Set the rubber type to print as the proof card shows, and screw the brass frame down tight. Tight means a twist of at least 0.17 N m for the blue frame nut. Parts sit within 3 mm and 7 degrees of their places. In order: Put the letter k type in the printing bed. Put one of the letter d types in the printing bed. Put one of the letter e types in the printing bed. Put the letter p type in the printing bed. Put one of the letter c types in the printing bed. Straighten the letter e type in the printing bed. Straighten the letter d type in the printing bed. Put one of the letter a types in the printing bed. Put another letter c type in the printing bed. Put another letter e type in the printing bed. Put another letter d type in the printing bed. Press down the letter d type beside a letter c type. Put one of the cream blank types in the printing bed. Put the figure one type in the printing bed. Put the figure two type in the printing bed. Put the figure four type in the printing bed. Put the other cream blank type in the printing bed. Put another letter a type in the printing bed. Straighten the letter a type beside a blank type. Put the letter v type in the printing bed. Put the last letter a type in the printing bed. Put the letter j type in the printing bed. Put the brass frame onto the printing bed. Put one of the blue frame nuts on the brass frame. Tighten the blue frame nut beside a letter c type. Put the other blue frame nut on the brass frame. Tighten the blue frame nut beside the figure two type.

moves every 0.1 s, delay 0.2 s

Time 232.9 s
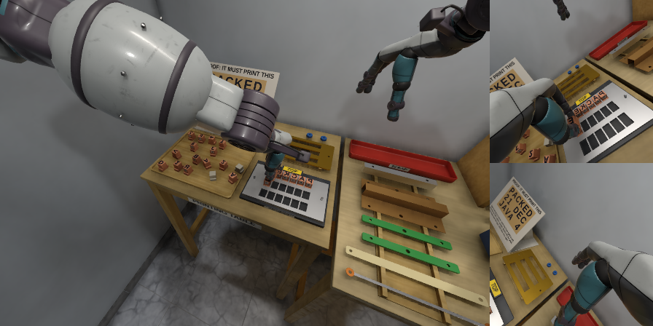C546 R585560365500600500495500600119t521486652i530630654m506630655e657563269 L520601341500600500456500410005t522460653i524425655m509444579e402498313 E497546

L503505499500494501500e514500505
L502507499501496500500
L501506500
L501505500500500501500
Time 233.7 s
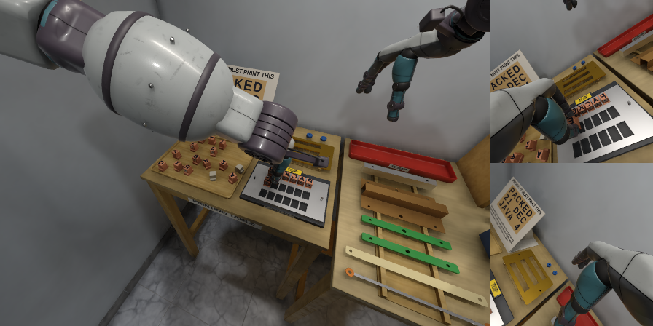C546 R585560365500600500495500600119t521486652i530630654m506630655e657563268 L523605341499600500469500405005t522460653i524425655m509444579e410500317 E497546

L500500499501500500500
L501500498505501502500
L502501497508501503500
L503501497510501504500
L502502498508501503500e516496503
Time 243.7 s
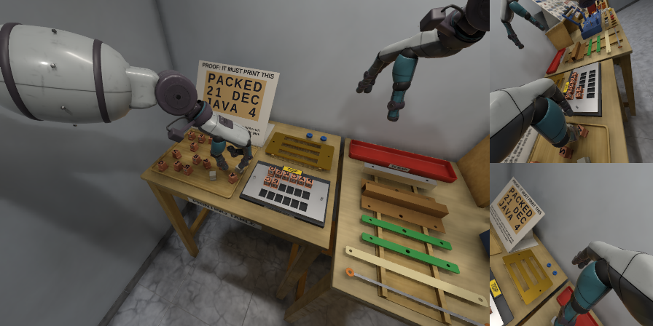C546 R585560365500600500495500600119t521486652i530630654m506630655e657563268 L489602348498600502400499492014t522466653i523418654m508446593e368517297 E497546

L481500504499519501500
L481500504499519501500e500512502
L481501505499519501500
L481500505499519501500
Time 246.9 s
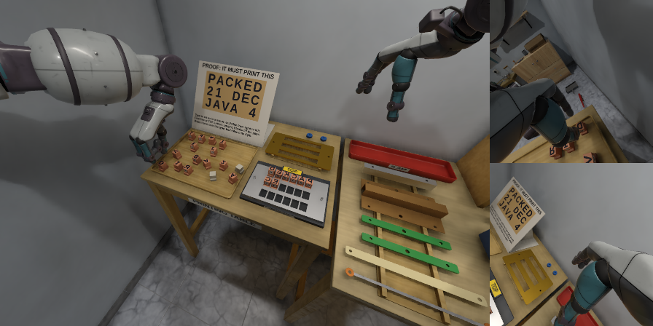C546 R585560365500600500495500600119t521486652i530630654m506630655e657564268 L430606362499600502541499591014t522466653i523418654m508446593e376522305 E497546

hold
hold
hold
L499501501499501499500
L499503501498501499500
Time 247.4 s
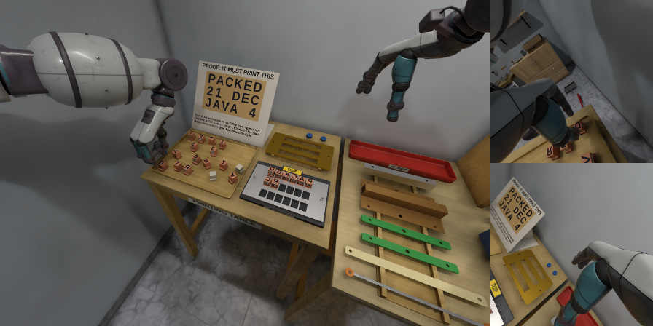C546 R585560365500600500495500600119t521486652i530630654m506630655e657564269 L429607362499600502542499591014t522466653i523418654m508446593e376523305 E497546

L499506500498501499500
L500508500
L500510500
L499511500
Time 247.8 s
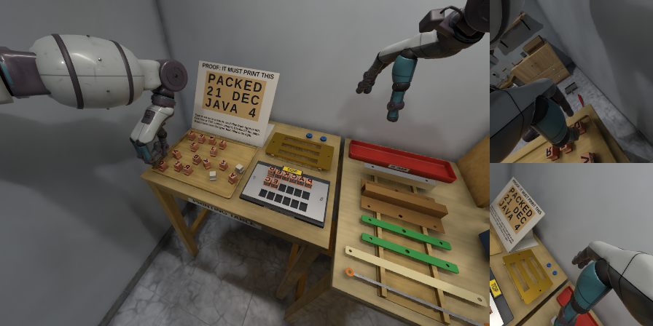C546 R585560365500600500495500600119t521486652i530630654m506630655e657564269 L429609362500600500543500590014t522466653i523418654m508446593e376525305 E497546

L499510499e501502501
L499509499
L500507500
L500506500
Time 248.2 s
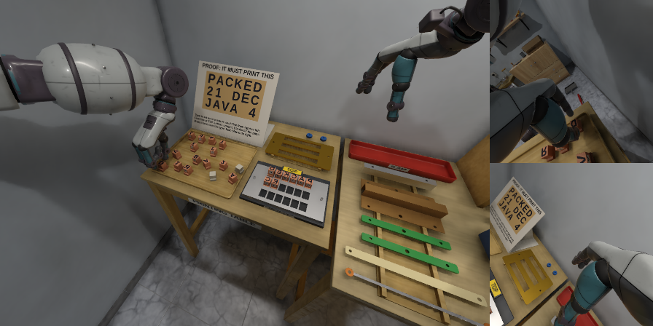C546 R585560365500600500495500600119t521486652i530630654m506630655e657564268 L429613362500600500543500590014t522466653i523418654m508446593e377527306 E497546

hold
L500501500
Lt500499500
Lt500495500i500503500
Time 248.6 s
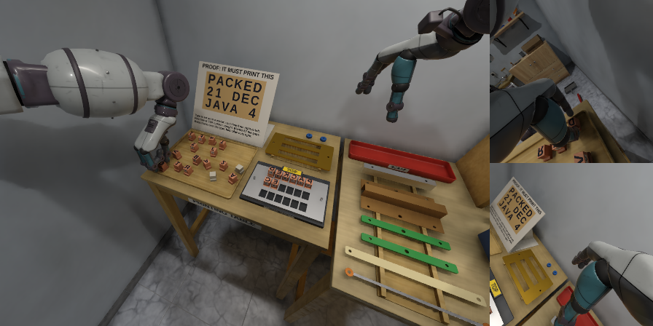C546 R585561365500600500495500600119t521486652i530630654m506630655e657564268 L429616362500600500543500590014t522466653i523418654m508446593e377528306 E497546

hold
Lt500496500
Lt500496500i500503500
hold
Lt499496500i500503500
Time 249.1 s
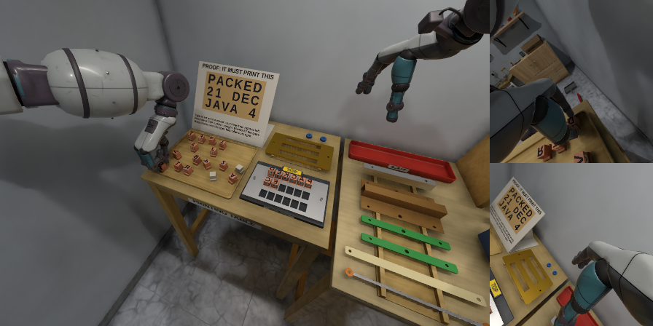C546 R585561365500600500495500600119t521486652i530630654m506630655e657564268 L429616362500600500543500590009t522462653i523421654m508446593e377528306 E497546

Lt500498500i500501500
Lt501493498i501506498m500500497
Lt502488496i502511496m500501496
Lt501488496i502512496m500500496
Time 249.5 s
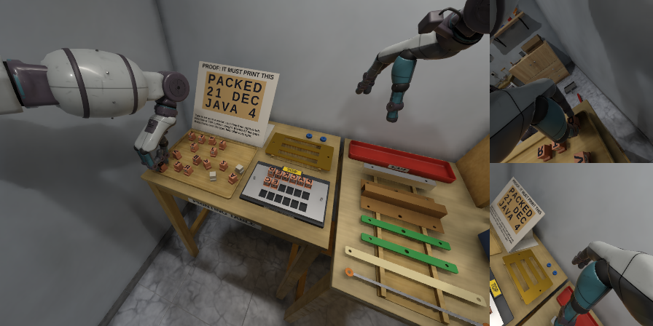C546 R585561365500600500495500600119t521486652i530630654m506630655e657564268 L429616362500600500543500590006t521460654i523422655m508446593e377528306 E497546

Lt501488496i502512497m500500496
Lm500500496
Lm500500496
Lm500500496
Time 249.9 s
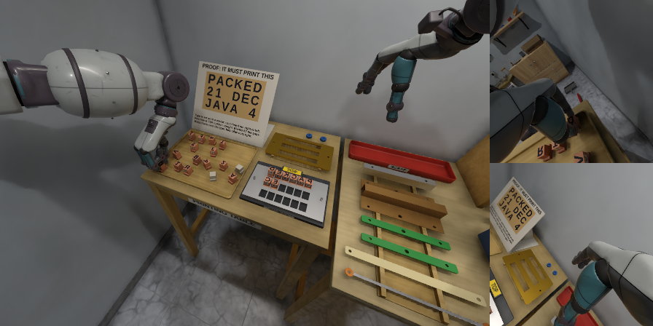C546 R585561365500600500495500600119t521486652i530630654m506630655e657564268 L429616362500600500543500590003t522458653i524423654m508446588e377528306 E497546

hold
L500498500m500500496
L500495500
L500491500
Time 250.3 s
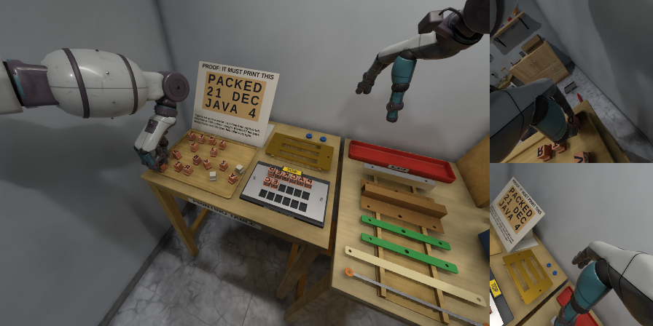C546 R585561365500600500495500600119t521486652i530630654m506630655e657564268 L429616362500600500543500590003t521458652i524423654m509446583e377528306 E497546

L500488500t502488497m500499498
L501485501
Re500500501 L501484501e501490499
L502484501500499500500
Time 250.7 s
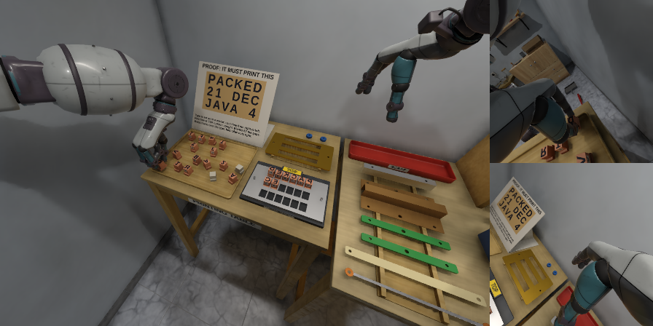C546 R585561365500600500495500600119t521486652i530630654m506630655e657564268 L428612362500600500543500590004t521458652i524423654m509445580e376527305 E497546

L504485500500497500500
L507487499500494500500
L509490497500491500500
L512493496500488500500
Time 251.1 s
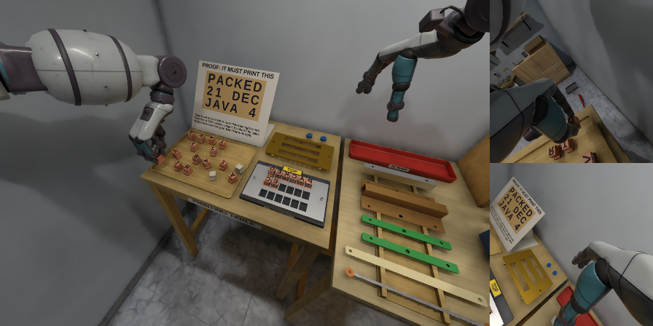C546 R585560365500600500495500600119t521486652i530630654m506630654e657563268 L429605362500600500541500591004t522458653i524423654m509445579e376523305 E497546

L515496496500485500500e503499503
L518499496499483500500
L519500496499481500500
L520501495500481499500e500502501
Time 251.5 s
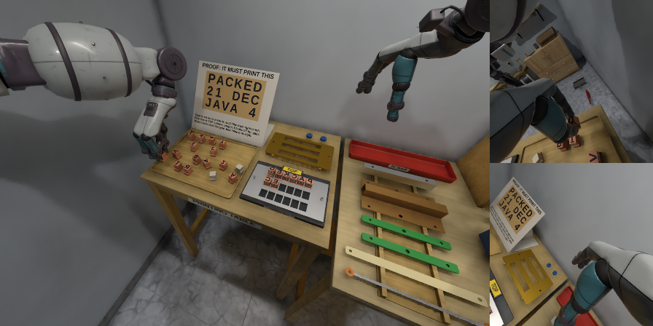C546 R585560365500600500495500600119t521486652i530630654m506630655e657563268 L435602361500600501525500597004t522458653i524423654m509445579e377522305 E497546

L520501494500481499500
L520500494500481499500
L520499495500481499500
L520500495500481499500e496500497
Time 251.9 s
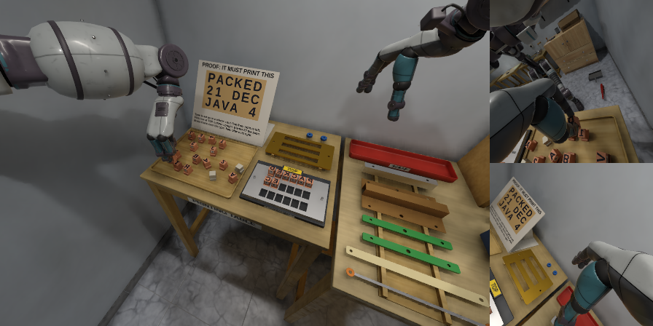C546 R585559365500600500495500600119t521486652i530630654m506630655e657563269 L443601358499600500498500600004t522458653i524423654m509445579e378522306 E497546

L520499495500480499500
L520499495500480499500
L520501494500481499500e493501495
L520500494500481499500
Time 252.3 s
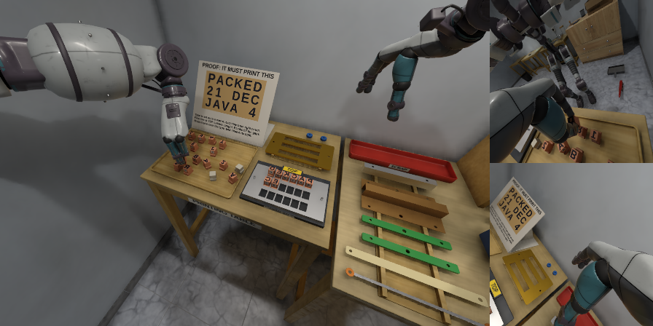C546 R585560365500600500495500600119t521486652i530630654m506630655e657563268 L452601356499600500470500595004t522458653i524423654m509445579e376523305 E497546

L520499494500481499500
L520500495500481499500e491499493
L519500494501481499500
L519500495501480499500
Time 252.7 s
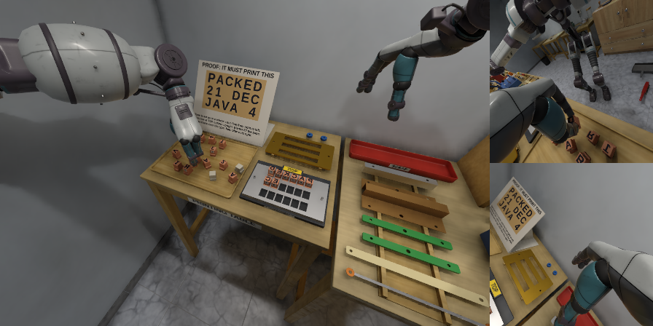C546 R585559365500600500495500600119t521486652i530630654m506630655e657563269 L460601354499600500444500583004t522458653i524423654m509445579e374523303 E497546

L520499495500481499500e492496493
L520499496500481499500
L520500496501481499500
L520502495501481499500e493495493
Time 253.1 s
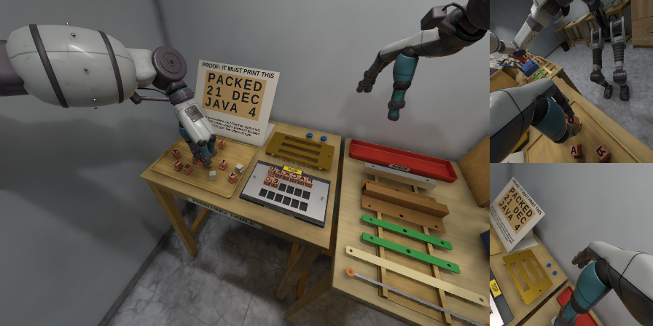C546 R585560365500600500495500600119t521486652i530630654m506630655e657563269 L469601352499600499423499564004t522458653i524423654m509445579e372522301 E497546

L520499495501481499500t503489496
L520498495501480499500
L520499495501480499500e497489495
L520500495501481499500
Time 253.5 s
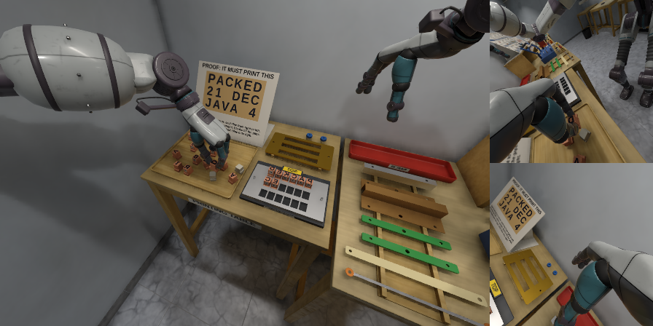C546 R585560365500600500495500600119t521486652i530630654m506630655e657563268 L478601350499600500409499541004t522458653i524423654m509445579e370519299 E497546

L520501495501481499500e502482497
L520501495501481499500
L520499495501481499500e508474499
L520498494501481499500
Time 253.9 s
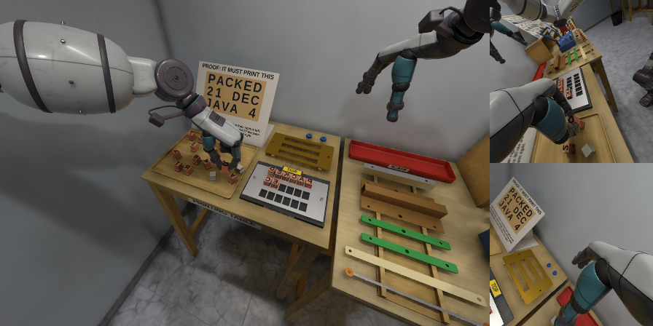C546 R585560365500600500495500600119t521486652i530630654m506630655e657563268 L486601348499600500401499513004t523458652i524423654m509445579e371513298 E497546

L520500494501481499500e513477502
L520502494500481499500e512485503
L521501495500481499500e514485505
L520500495501482500500e515486506
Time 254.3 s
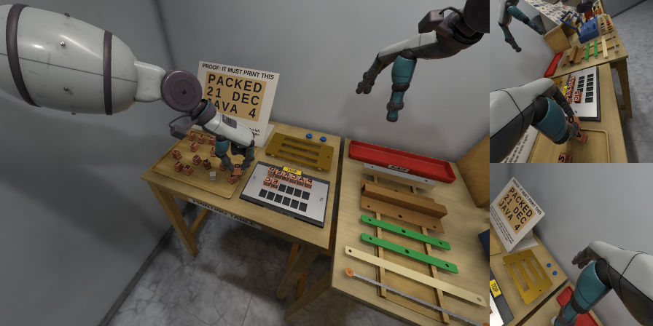C546 R585560365500600500495500600119t521486652i530630654m506630655e657564269 L495602346499600500401499484004t523458652i524423654m509445579e375503299 E497546

L520500494501482500500e512496507
L520501494501481500500e507513509
L520500495501481500500e506520512
L520500496502481500500
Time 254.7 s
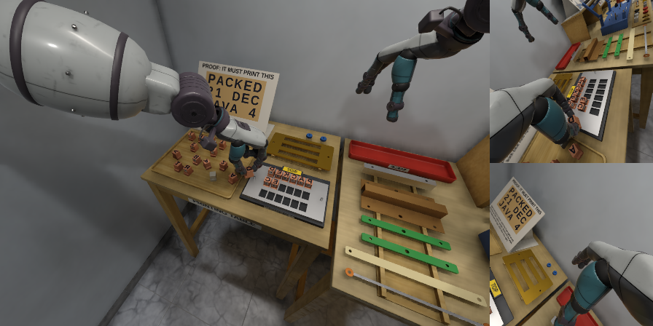C546 R585560365500600500495500600119t521486652i530630654m506630655e657564268 L503602343500600499409499458004t523458652i524423654m509445579e381498301 E497546

L520499496503481499500
L521501494503481499500
L521500495503481499500
L521501494503481499500e525510517
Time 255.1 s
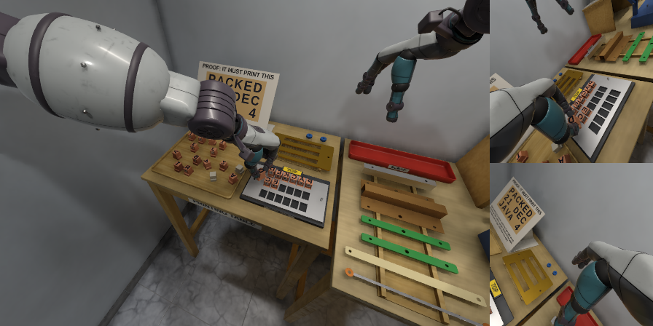C546 R585561365500600500495500600119t521486652i530630654m506630655e657564268 L512602341500600500424500435004t523458652i524423654m509445579e385506307 E497546

L520501495503481498500t501489497i502513496
L519500495503482498500
L517500496503483499500e529503515
L514502496502486499500
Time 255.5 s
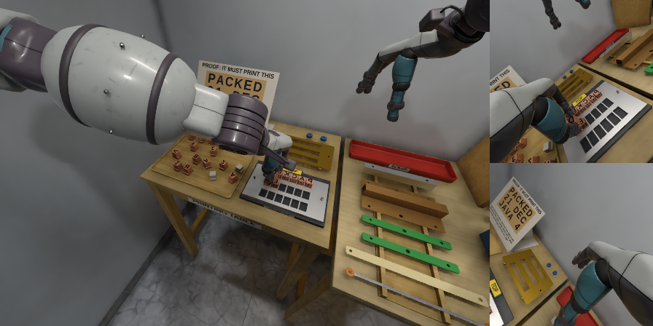C546 R585560365500600500495500600119t521486652i530630654m506630655e657563269 L520601339502600504446504416004t523458652i524423654m509445579e395510313 E497546

L512502497502489499500
L508505497502493499500
L504507498503496500500
L501507499502498500500
